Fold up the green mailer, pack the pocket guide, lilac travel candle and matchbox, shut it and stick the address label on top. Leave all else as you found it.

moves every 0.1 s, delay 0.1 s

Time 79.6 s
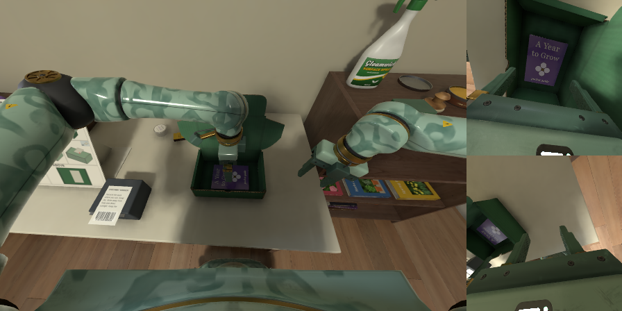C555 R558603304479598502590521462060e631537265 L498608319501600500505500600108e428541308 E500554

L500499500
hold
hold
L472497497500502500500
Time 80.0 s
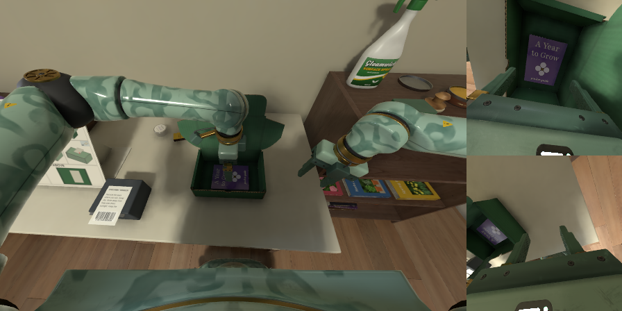C555 R558603304479598502590521462060e631537265 L498608319500600500505500600108e428540308 E500554

L444495496501505501500
L431495495501506501500
L432496495501506501497
L434497496501506501500
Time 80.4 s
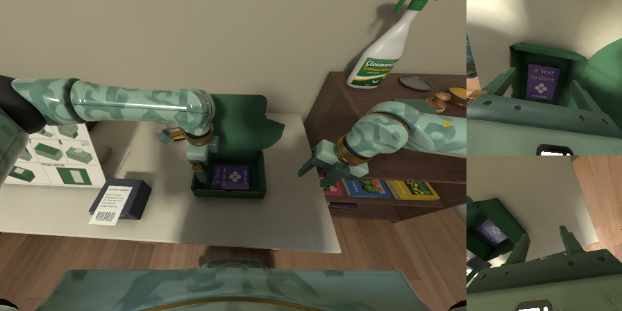C555 R558602304479598502590521462060e631537265 L479607318500600501510499599108e410539303 E500554

L434498500501507502500
L436500510502510503500
L440502522502514504494
L450504540502519505500
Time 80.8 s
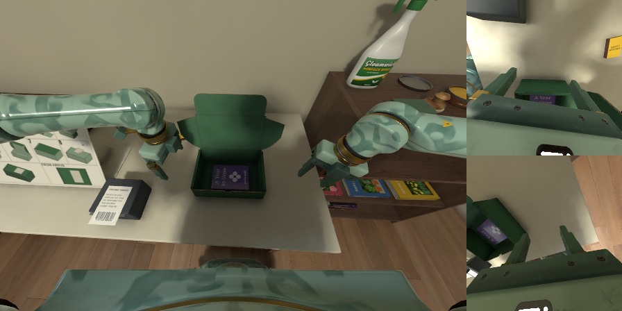C555 R558602304479598502590521462060e631537265 L448606320498600504524497597099e387540288 E500554

L462505556503523506497
L470505562504525507500
L474505564505525507496
L474506566505525507500
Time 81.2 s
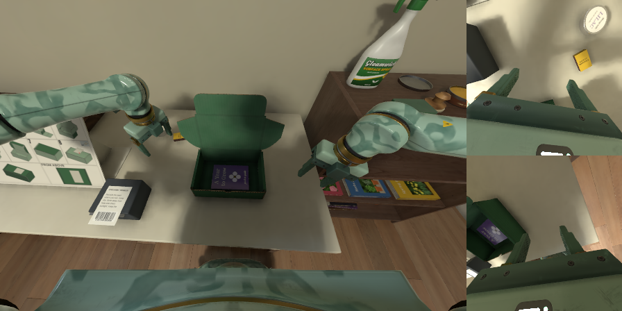C555 R558603304479598502590521462060e631537265 L433608340493599508552497585096e386543286 E500554

L473506567505525507497
L475507564505525506500
L478510556505523506500
L485519539504516505500
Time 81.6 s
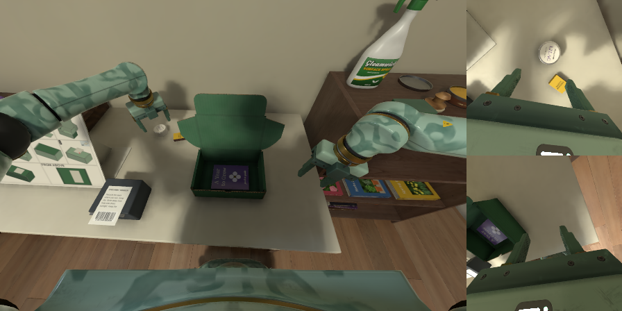C555 R558602304479598502590520462060e631536265 L421612371489598518582499557089e397548295 E500554

L493527522503509503500
L497520509503504501500
L499507503502502501503
L500501501
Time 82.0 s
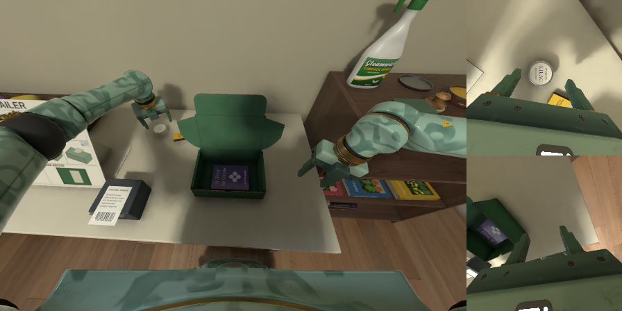C555 R558603304479598502590520462060e631537265 L418620380488597522589501546089e406554299 E500554

L501500500501500500500
L501500500501500500496
hold
L500499500500500500500
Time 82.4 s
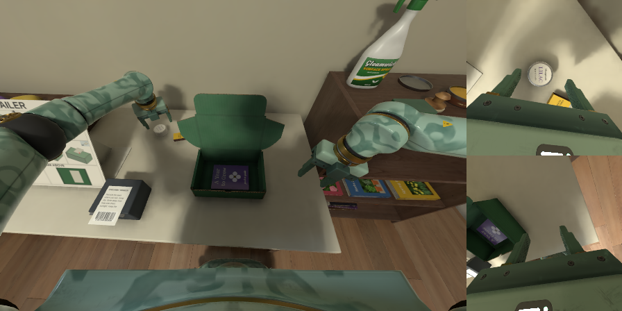C555 R558603304479598502590521462060e631537265 L418621380487597523589501546088e406554299 E500554

hold
hold
hold
L497512500
L495523501
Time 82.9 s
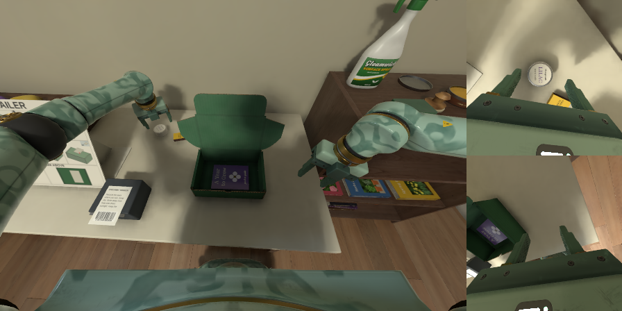C555 R558603304479598502590521462060e631537265 L418620380488597523589501546088e406554299 E500554

L496526500
L498520500500499500500
L500512499
hold
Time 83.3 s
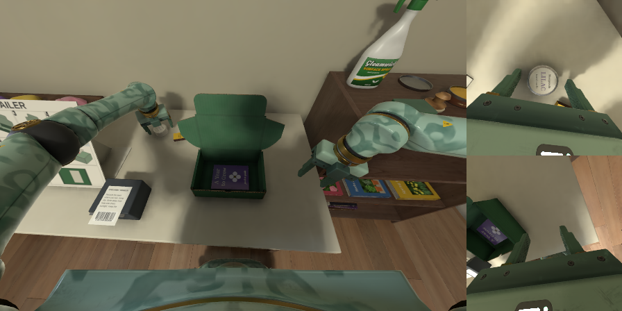C555 R558603304479598502590520462060e631537265 L416630380488597522589501546088e410559299 E500554

L500501500
hold
hold
L500499499500500500462
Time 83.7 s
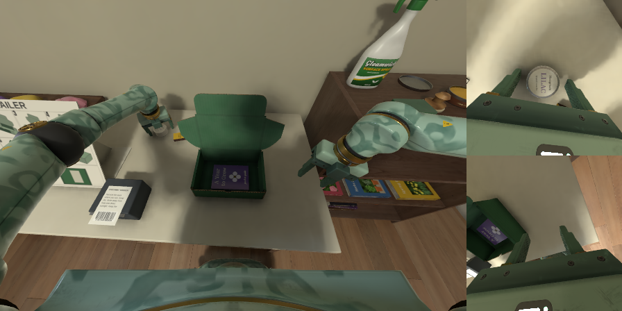C555 R558603304479598502590521462060e631537265 L416632381487597522589501546088e411560299 E500554

L500499499
hold
hold
hold
hold
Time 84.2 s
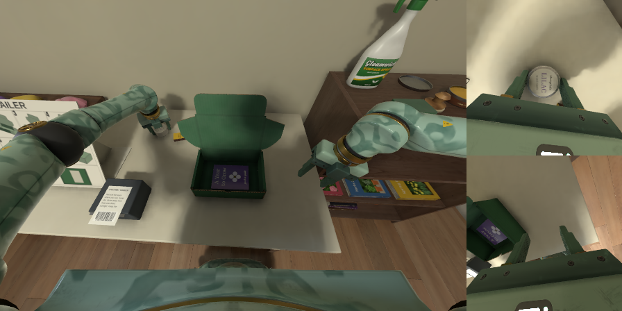C555 R558603304479598502590521462060e631537265 L416632380487597522589501546057e411560299 E500554

L500498500
L500493500
L499485500500500500490e494490500
L498473499e488484499
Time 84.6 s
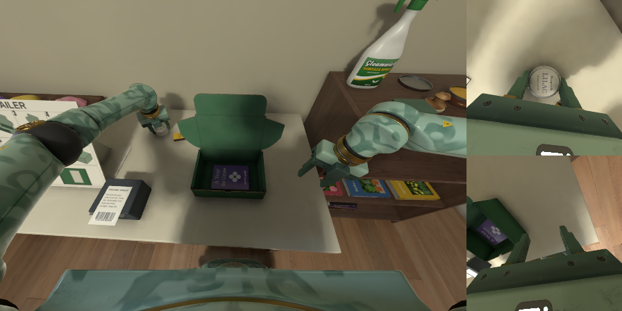C555 R558603304479598502590521462060e631537265 L416630381487597522589501546056e411559299 E500554

L498463498e485481498
L500459499e488481499
L500461501e493482500
L500475501e497489500
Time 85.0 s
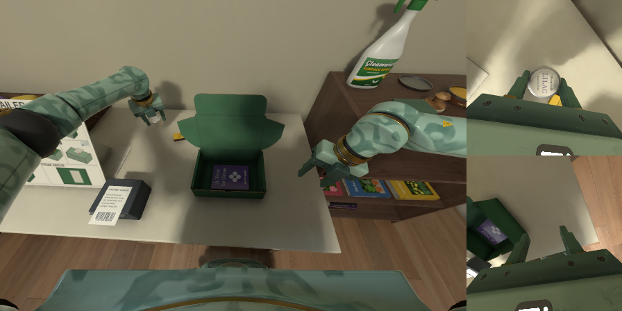C555 R558603304479598502590521462060e631537265 L416615380487597522589501546056e405552299 E500554

L500490500e499495500
hold
hold
hold
L510497476500497500500
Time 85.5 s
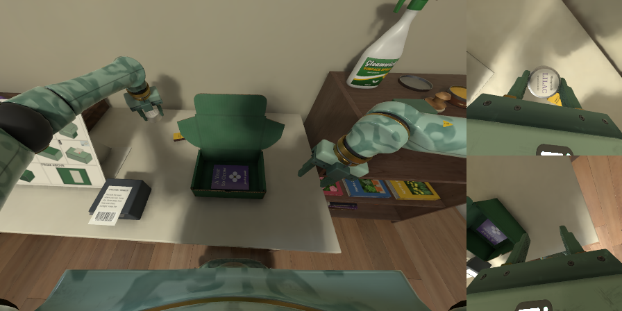C555 R558602304479598502590521462060e631536265 L416611381487597522589501546056e404549299 E500554

L519495452500493500500
L521494442500492499500
L523494443499491499500
L522495445498491500500
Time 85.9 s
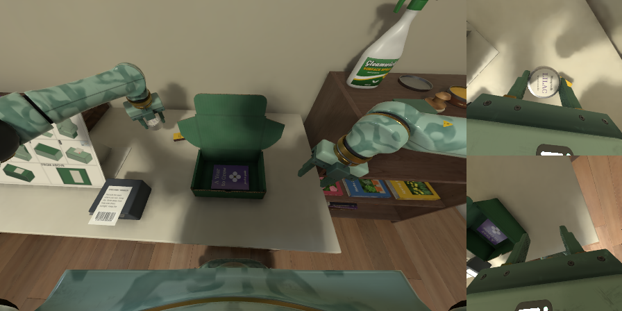C555 R558602304479598502590521462060e631537265 L422609365486596523585500553056e392547292 E500554

L521496445498491500500
L521496442498491500500e487489489
L522496441499491500500
L529497445499490500500
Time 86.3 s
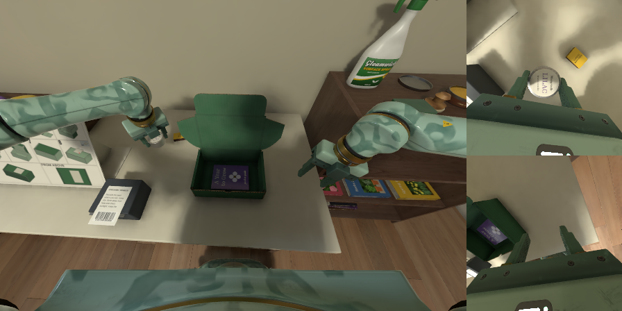C555 R558603304479598502590521462060e631537265 L432607341483597520577500564056e385544285 E500554

L537499452498490500500
L548499467498490500500
L555498484499490500500
L559499495500491500500
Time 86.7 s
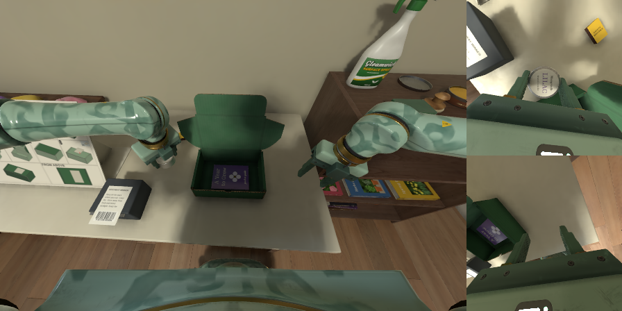C555 R558603304479598502590520462060e631537266 L447607321481597516567500575056e390541291 E500554

L561499499500492500500
L559499500500493500500
L553500500501494500500
L545505499
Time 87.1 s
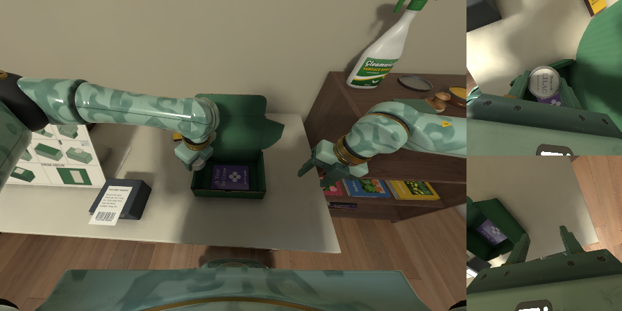C555 R558603304479598502590520462060e630537265 L473606320478597513556502582056e415538304 E500554

L535511498
L522521498
L510529498500500499500
L502534498
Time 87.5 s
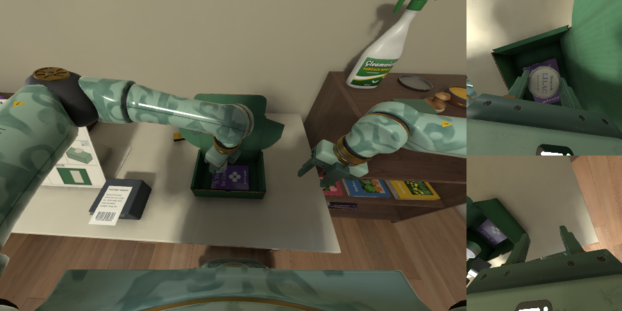C555 R558603304479598502590520462060e630537265 L488612320477596513554501584056e431541308 E500554

L499535499
L499526499
L499515500501500499514
L499506500
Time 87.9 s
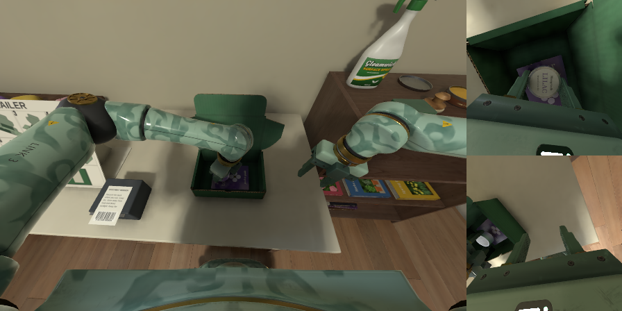C555 R558603304479598502590520462060e631537265 L489624319478597513554501584056e433551307 E500554

L499502499
hold
hold
L500495500
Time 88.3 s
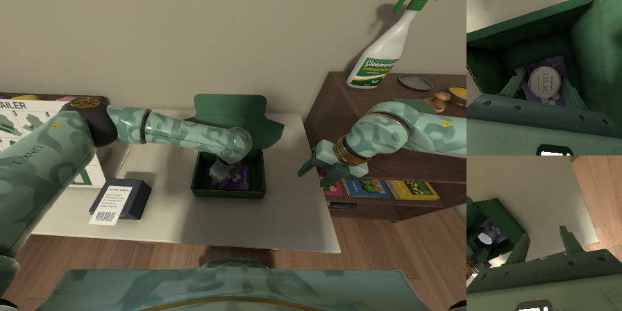C555 R558603304479598502590521462060e631537265 L489627319478597514554500584070e432552307 E500554

L501489500
L501478501
L500468500
L499462500
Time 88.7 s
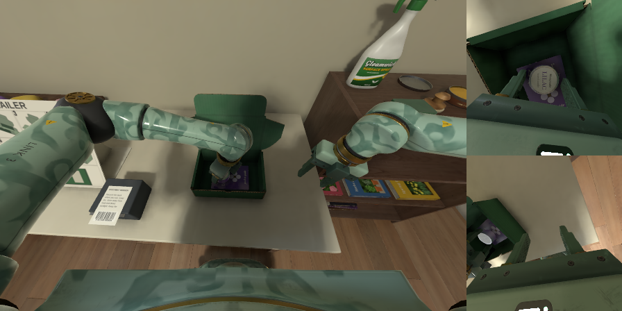C555 R558603304479598502590521462060e631537265 L489622319479597514554500584070e432549307 E500554

L498462499
L499475499e499485501
L500489499499500501500
hold
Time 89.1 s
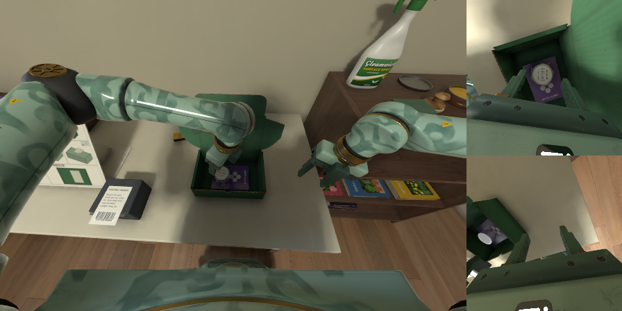C555 R558603304479598502590521462060e631537266 L489608319479597514554500584070e431538308 E500554

hold
hold
L476499502500495498500
L451499505500489496500
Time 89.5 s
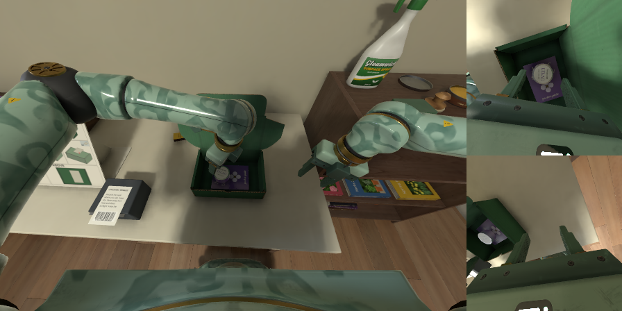C555 R558602304479598502590521462060e631536265 L489607319478597513554501584070e431538308 E500554

L439498507500487494500
L438498508500487495500
L440498509500487496500
L440499509499487496500
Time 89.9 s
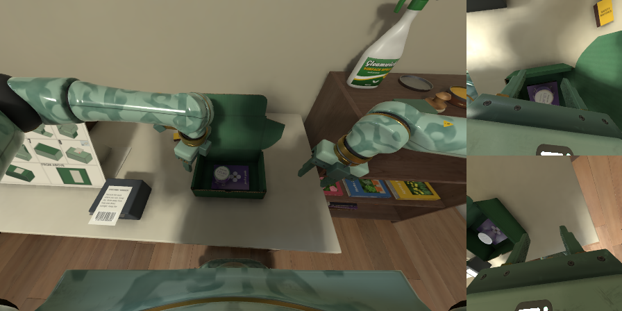C555 R558602304479598502590521462060e631536265 L466607322483598510539497592070e407538301 E500554

L440500509499487495500
L442502512500486495503
L455503527500485495500
L470504543499485495500
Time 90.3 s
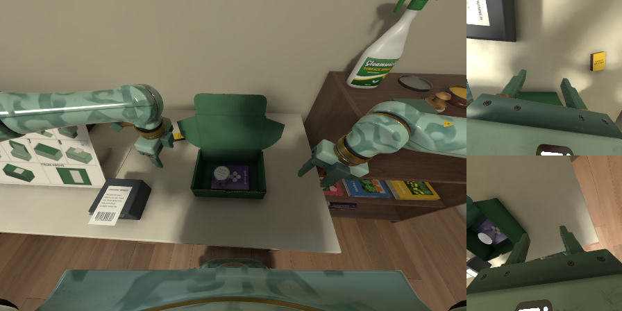C555 R558602304479598502590521462060e631537265 L441607327489599506519496598070e386539287 E500554

L486504554498486496495
L497503558499486496500
L506505557499487496500
L512508556500487497500
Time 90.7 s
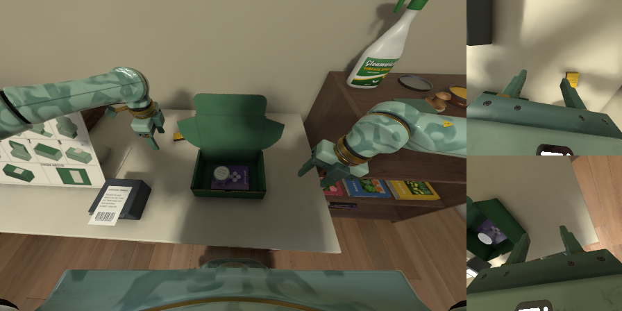C555 R558602304479598502590520462060e631536265 L432609348495600502497498600068e391542291 E500554

L518516548500488497500
L521524538500491498500
L516530520501495499500
L509531506501498500500
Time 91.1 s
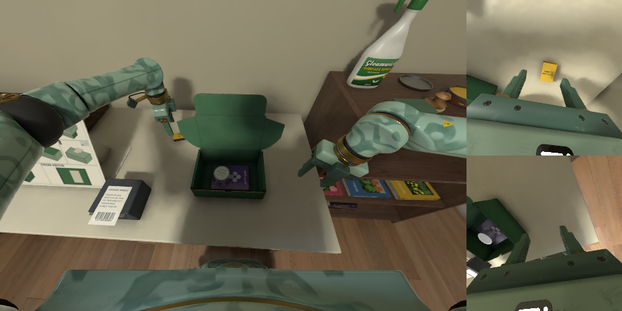C555 R558602304479598502590520462060e631536265 L438616368500600498480502598068e413548303 E500554

L503520500
L502508500501500500500
hold
L501500500
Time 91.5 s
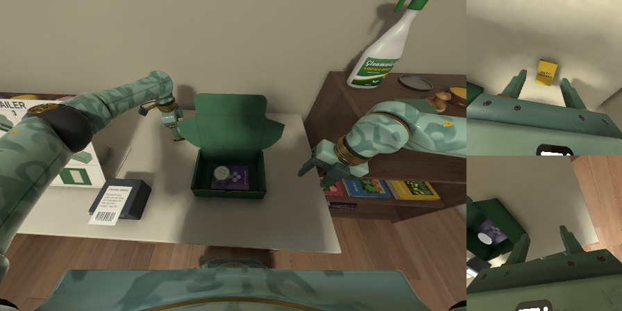C555 R558602304479598502590520462060e631536265 L440625370501600499478501598068e418553304 E500554

hold
hold
L499508501
L497515503
L498516502
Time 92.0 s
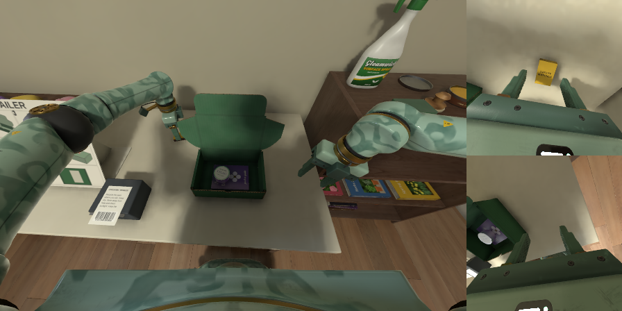C555 R558602304479598502590521462060e631536265 L440625370501600499478501598068e419554304 E500554

L499513501501501500500
L499508500
L500503500
L500501500
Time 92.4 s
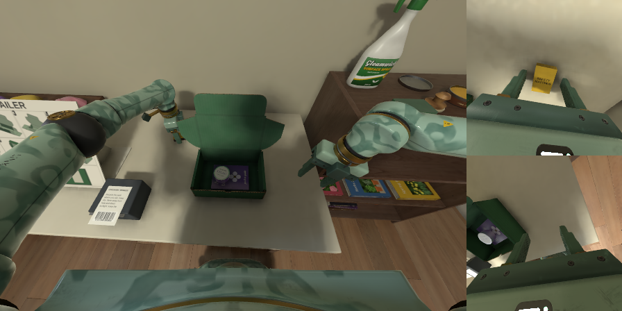C555 R558602304479598502590521462060e631536265 L439632371501600500479500598068e422557304 E500554

hold
hold
L500499500500500500462
hold
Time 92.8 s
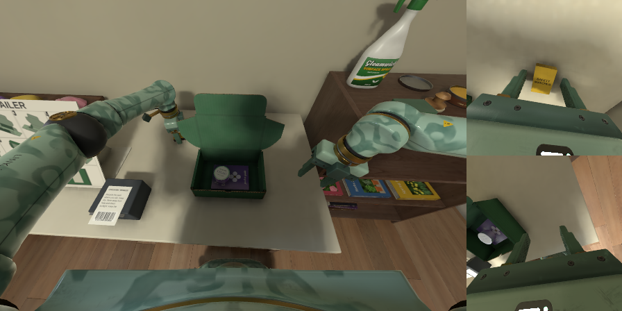C555 R558602304479598502590521462060e631536265 L439632371501600500479500598068e423558304 E500554

hold
L500500499
L500499499
L500493500
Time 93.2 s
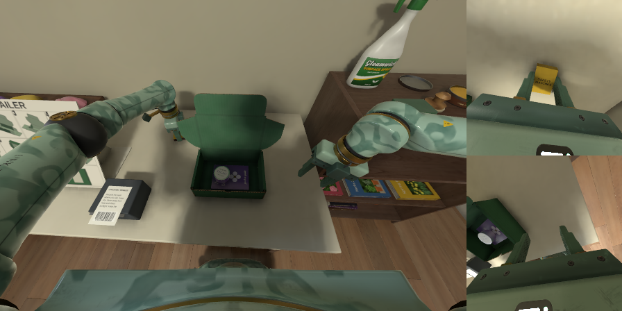C555 R558602304479598502590521462060e631536265 L440632371501600500479500598037e423558304 E500554

L500485500
L500472500500500500490
L501462499e487478501
L501459498
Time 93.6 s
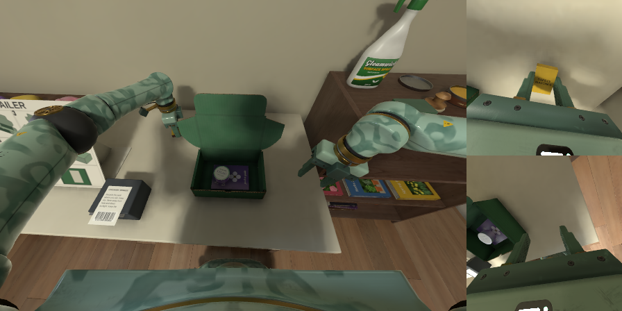C555 R558602304479598502590521462060e631537265 L440624371501600500479500598037e420555304 E500554

L500464497
L499478498
L500491500
hold
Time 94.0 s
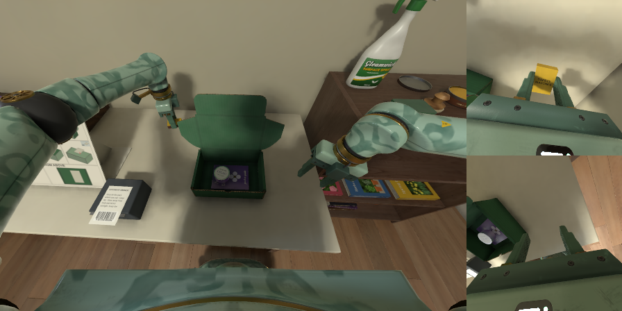C555 R558603304479598502590521462060e631537266 L440612371501600500479500598037e415547304 E500554

hold
hold
L499496479500503500500
L498493458500506500500
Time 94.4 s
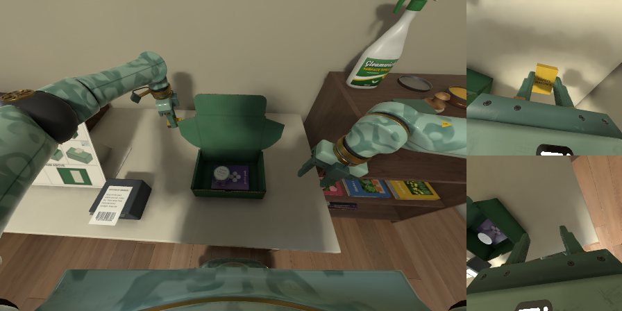C555 R558603304479598502590521462060e631537265 L440612371501600500479500598037e415547304 E500554

L496492444500507500500
L496495438498508500500e453491471
L498496434498509500500e458492470
L501496435498509500500e466493472
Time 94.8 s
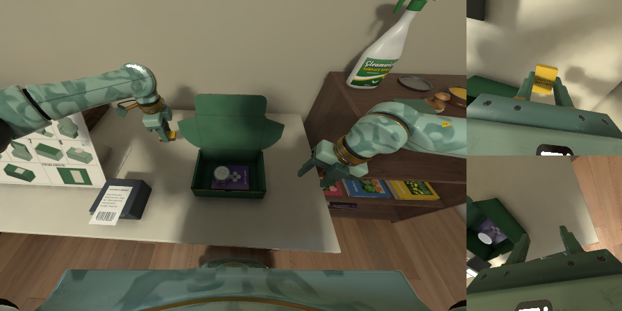C555 R558603304479598502590521462060e631537265 L438609346500600501491499600037e394544294 E500554

L508496437498508500500
L519498438498508500500
L533499453498506500500
L548500476499504500500
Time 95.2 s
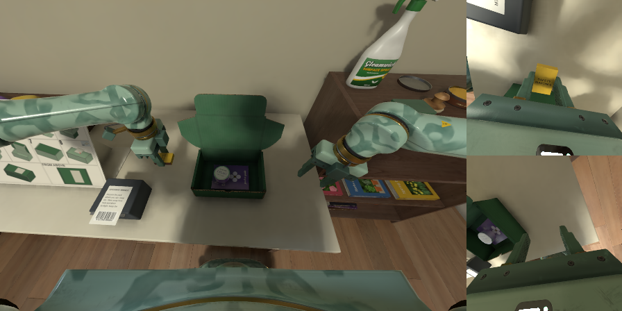C554 R558603304479598502590521462060e631537266 L444608320500600500502500600037e383542284 E500554

L558501493
L562501501
L563500503500500499500
L562500502
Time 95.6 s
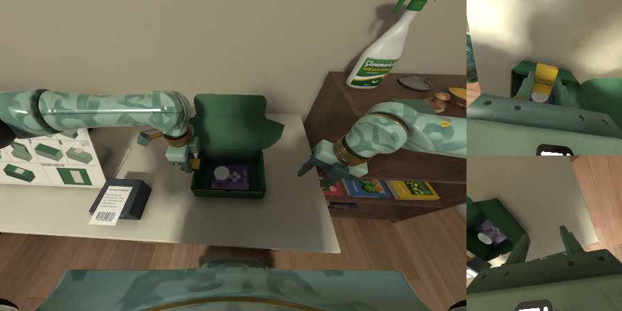C555 R558603304479598502590520462060e630537265 L469608317499600499505501600037e398542296 E500554

L562499501
L558498502
L552500501
L544505499
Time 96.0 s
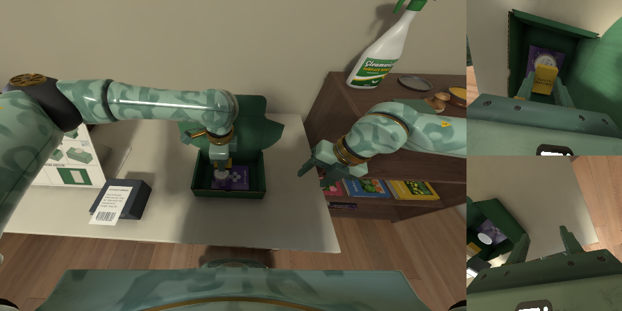C555 R558603304479598502590520462060e631537266 L492608318499600499505501600037e422542306 E500554

L533515498
L518527497
L506535499
L500537501
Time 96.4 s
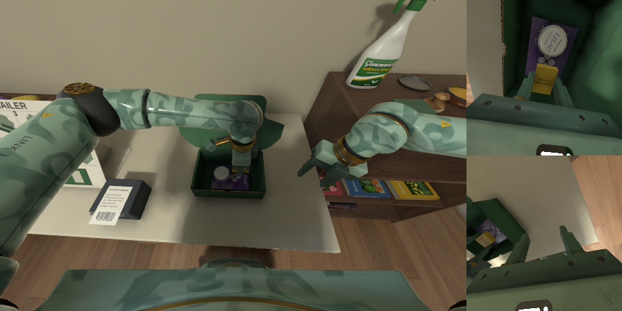C555 R558603304479598502590520462060e630537266 L506614318500600499505501600037e436546308 E500554

L499531502
L499521501
L499511501500500500514
L499504500500500500513
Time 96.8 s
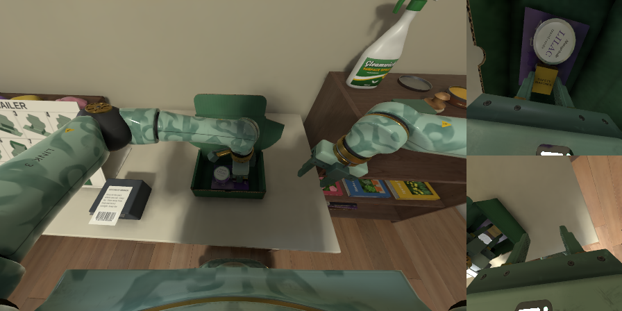C555 R558603304479598502590521462060e631537265 L506627318500600499505501600037e437555306 E500554

hold
hold
L500497500
L500492500
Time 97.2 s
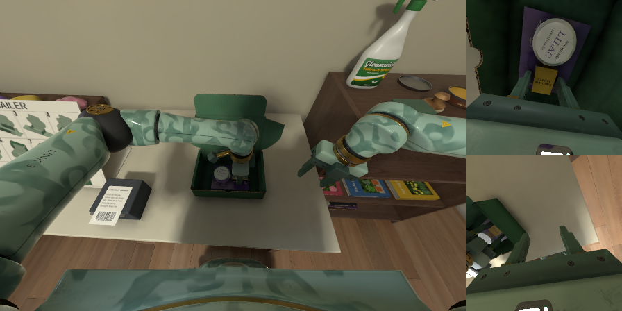C555 R558603304479598502590521462060e631537265 L506629318500600499505501600050e437556306 E500554

L500482499
L499471499
L499464500
L499461500
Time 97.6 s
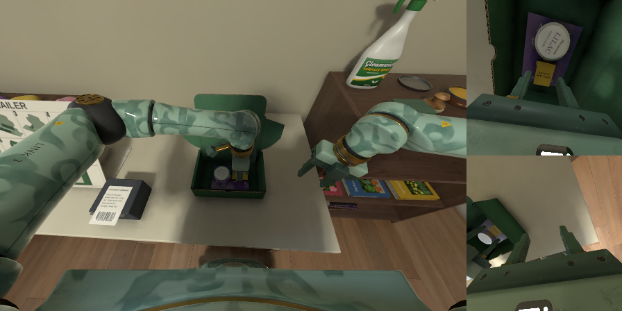C555 R558603304479598502590521462060e631537265 L506621318500600499505501600050e436551307 E500554

L499468500500500500500
L500484500
hold
hold
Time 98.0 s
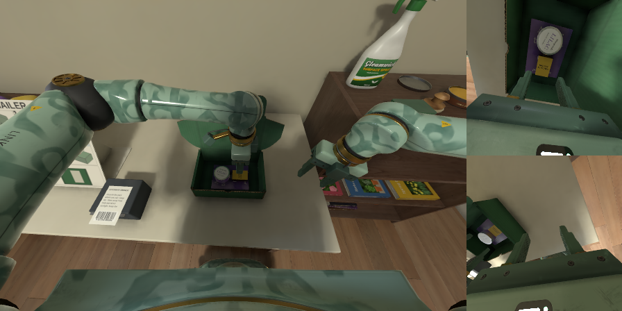C555 R558603304479598502590521462060e631537266 L506609319500600500505500600050e435543308 E500554

L500499499
hold
hold
R497492509501486499497 L482491500499500493494
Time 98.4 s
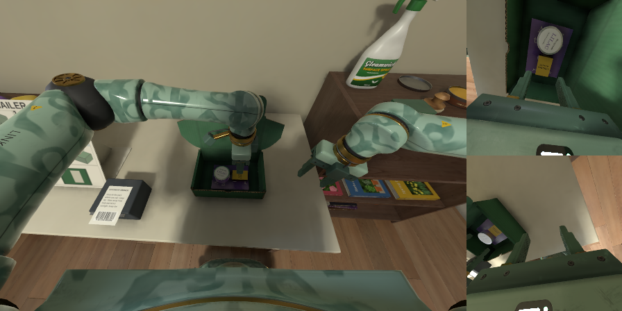C555 R558603304479598502590521462060e631537266 L506609318500600500505500600050e435542308 E500554

R494485518503471498494 L465482500497499486489
R491482523504465497500 L455477502497499483500
R492482523503466497500 L455476502497499483494
R493482523503465497500 L456474500497499483500
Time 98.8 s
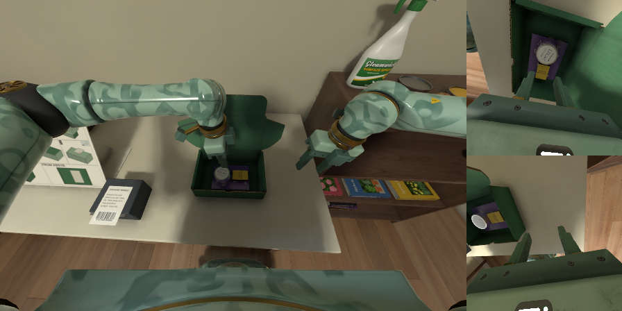C555 R556597312482598498598518502054e627533272 L492601319520598497504503600033e416543304 E500554

R492483523504465497495 L456474499496499484494
R492484523504465497500 L456475502496499484500
R493484523503466497497 L458475505496499483495
R494484523504466497500e480483517 L461475514497499483500
